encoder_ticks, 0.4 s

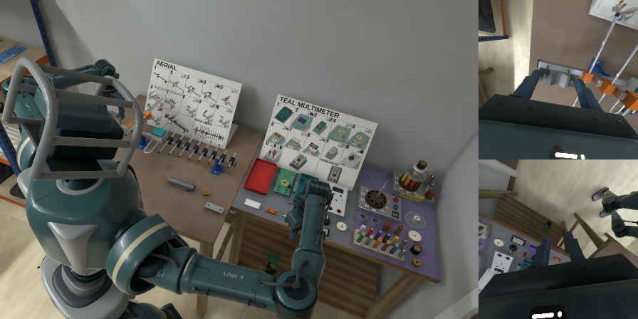R joints 110 66 -109 96 98 -88 141, 461 -381 182, 0 0 -100, -92 39 0, 32. L joints 94 85 -97 90 91 -87 29, 396 529 131, 0 0 -100, 40 -91 0, 71. Torso joints 429. Base. Camera -141 -558 1056, 57 42 -71, 68 -73 11
3300,2800,803,3135,3162,1044,3649,32,3113,3019,949,3077,3078,1059,2378,71,429,0,0,2048

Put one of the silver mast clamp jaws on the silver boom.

3300,2801,803,3136,3162,1044,3649,32,3073,3016,931,3073,3074,1117,2377,60,429,0,0,2048
